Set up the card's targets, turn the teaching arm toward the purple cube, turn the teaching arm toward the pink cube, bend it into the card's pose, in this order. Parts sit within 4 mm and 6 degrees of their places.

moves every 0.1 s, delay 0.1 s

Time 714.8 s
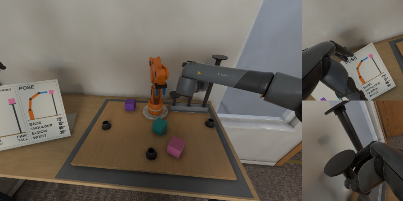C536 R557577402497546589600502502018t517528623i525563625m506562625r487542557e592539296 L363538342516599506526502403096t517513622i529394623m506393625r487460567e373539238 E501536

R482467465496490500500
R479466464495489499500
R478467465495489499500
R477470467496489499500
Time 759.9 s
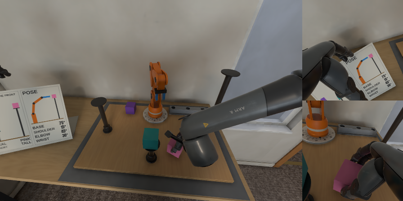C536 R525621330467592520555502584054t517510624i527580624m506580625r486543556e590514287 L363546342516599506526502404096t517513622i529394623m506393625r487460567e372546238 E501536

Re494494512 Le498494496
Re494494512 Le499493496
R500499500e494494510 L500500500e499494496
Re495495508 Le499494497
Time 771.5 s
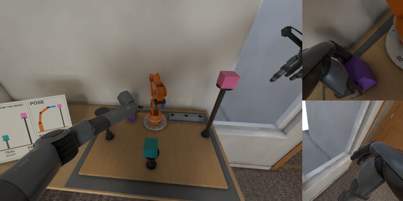C536 R632557367490596527596502529082t517497624i528596625m506596625r487540567e615517255 L465640408485599503488502401054t517488624i527418625m506417624r487460564e429582301 E501536

L499480500r500500497
L499479500r500500497
L500487500
L499495500t501489499r500499497
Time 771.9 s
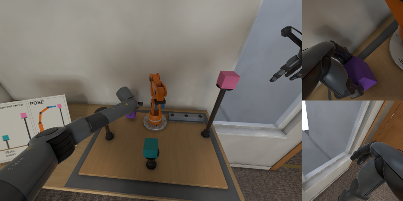C536 R632557367490596527596502529082t517497624i528596625m506596625r487540567e615518255 L465632408485599504488502401054t517488624i527419625m506418624r487460560e427580302 E501536

hold
hold
L498486502500497501500r500499499
L495471503501494502500
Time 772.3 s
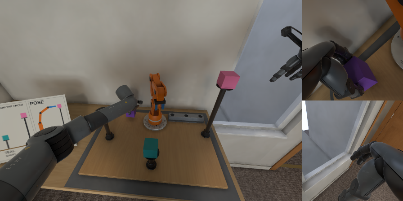C536 R632557367490596527596502529082t517497624i528596625m506596625r487540567e615517255 L465631408485599503488502401053t517488623i527418625m506418624r487459557e426579302 E501536

L492460500501494503500e492482504
L489458494500494505500e488480503
L487457487500497507500
L486459480500500508500
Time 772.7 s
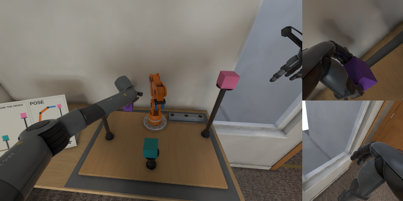C536 R632557367490596527596502529082t517497624i528596625m506596625r487540567e615517255 L461616408480598503497503400053t517488623i527418625m506418624r487458557e423573303 E501536

L485461473500503509500
L484463469499504508500
L484467467499504505500
L484472467499503501500
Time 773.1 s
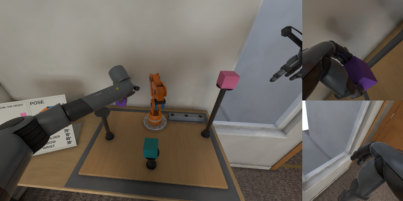C536 R632557367490596527596502529082t517497624i528596625m506596625r487540567e615517255 L455598397469595505494503400053t517488623i527418625m506418624r487458557e411567300 E501536

L484478471499502498500e472489484
L484482476499501497500e475491483
L485484478499500495500
L486486479498500494500
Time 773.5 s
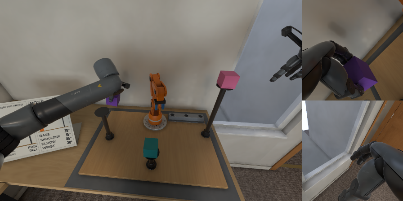C536 R632556367490596527596502529082t517497624i528596625m506596625r487540567e615517255 L448587384470595506491503400053t517488623i527418625m506418624r487458557e399563292 E501536

L484485478498500493500
L483485476498499493500
L483489477499499493500
L485496479499499494500
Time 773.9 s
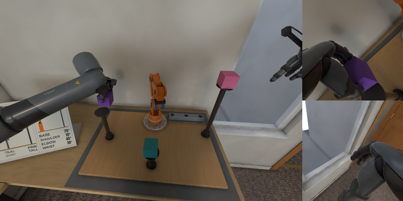C536 R632557367490596527596502529082t517497624i528596625m506596625r487540567e615517255 L442581374480598504491503400053t517488623i527418625m506418624r487458557e389561283 E501536

L489506485499500496500
L494513492499500497500
L497514497
L499511499
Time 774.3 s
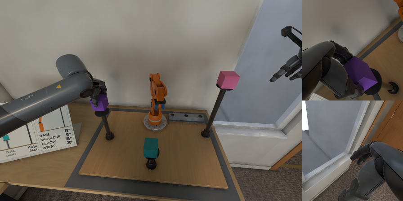C536 R632556367490596527596502529082t517497624i528596625m506596625r487540567e615518255 L437583368487599504492502400053t517488623i527418625m506418624r487458557e383561275 E501536

L500506499
hold
hold
L500500500
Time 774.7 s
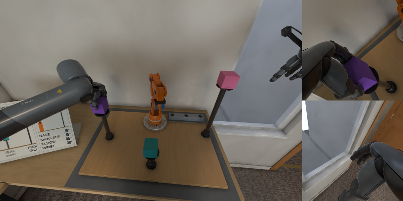C536 R632557367490596527596502529082t517497624i528596625m506596625r487540567e615517255 L437586367487599503492502400053t517488623i527418625m506418624r487458557e383562274 E501536

hold
L500502500
L501504500
L501505499
L500505499
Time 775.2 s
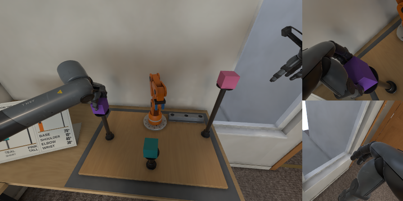C536 R632557367490596527596502529082t517497624i528596625m506596625r487540567e615517255 L437587367487599503492502400053t517488623i527418625m506418624r487458557e383562274 E501536

L500504499
L501502500
L501501500
L500501500t501492500i500504500m500504500r500499500
